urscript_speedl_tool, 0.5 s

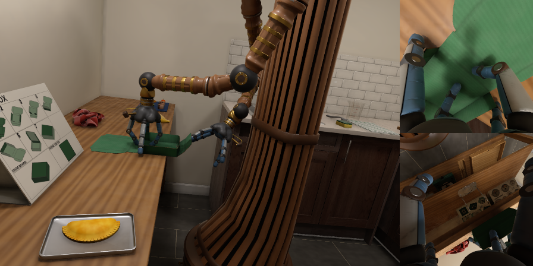R 83 480 1337, -57 75 -32, -66 -66 -36, 195, tips 0 -110 179, 146 0 158, 1 110 179, -146 0 157. L -204 438 1249, 1 100 0, -100 1 -6, 46, tips 0 31 178, 126 0 173, -1 -34 178, -127 0 172. Camera 1297, 4 28 96, 99 -13 0

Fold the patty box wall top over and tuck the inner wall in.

speedl(in_tool([0.003, 0.014, -0.001, 0.03, -0.02, 0.03]), a=5) # right
rq_move(0) # right
set_thumb([0.000, 0.006, 0.000]) # right
set_index([0.000, 0.000, 0.000]) # right
set_middle([-0.002, -0.008, 0.000]) # right
set_ring([0.000, 0.000, 0.000]) # right
speedl(in_tool([0.000, 0.000, 0.000, 0.00, 0.00, 0.00]), a=5) # left
rq_move(187) # left
set_thumb([0.000, 0.000, 0.000]) # left
set_index([0.000, 0.000, 0.000]) # left
set_middle([0.000, 0.000, 0.000]) # left
set_ring([0.000, 0.000, 0.000]) # left
